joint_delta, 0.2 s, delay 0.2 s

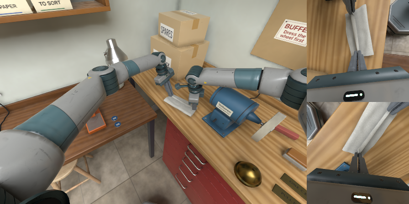R joints 90 18 -108 84 -103 79 -15, 701 -113 33, 18 -20 -96, 98 -8 20, 4. L joints 79 11 -84 45 98 -74 87, 790 42 34, -1 -36 -93, -84 51 -19, 4. Torso joints 780. Camera 138 17 608, 69 15 -71, 21 -98 0

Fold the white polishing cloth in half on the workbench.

R501501501500501501500513 L501505499511496505509513
